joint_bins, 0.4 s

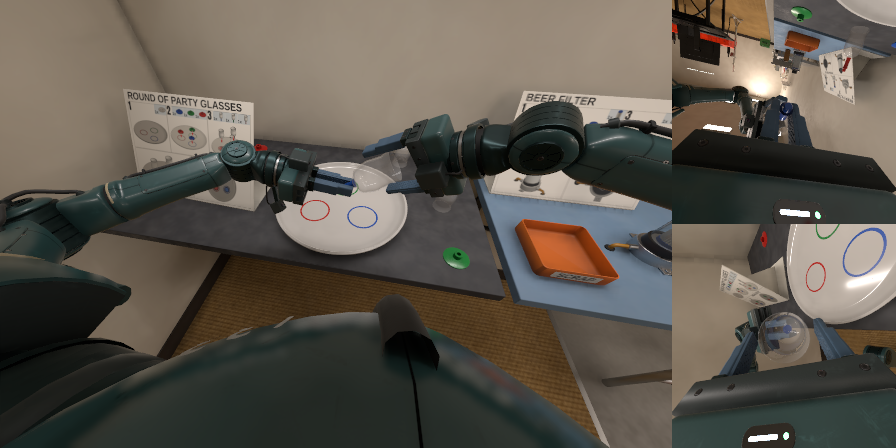R joints 90 45 -85 119 85 -37 84, 447 13 265, 30 79 -54, 5 -57 -82, 79. L joints 53 57 -62 108 143 -41 105, 443 76 219, 8 -98 -18, 100 8 0, 13. Torso joints 379. Base. Camera 105 18 503, 64 15 -76, 23 -97 0

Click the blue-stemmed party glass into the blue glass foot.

124 120 127 120 128 131 124 183 128 128 128 128 128 128 128 0 128 128 128 128
